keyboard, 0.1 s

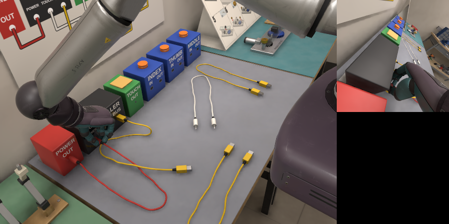R -227 545 559, -4 100 0, 67 2 74, 6, tips 15 36 124, 24 57 126, 6 56 125, -10 43 56, -22 42 50. Base. Camera 1394, -5 64 77, 100 8 0

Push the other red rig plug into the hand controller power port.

> a1 w1 x6
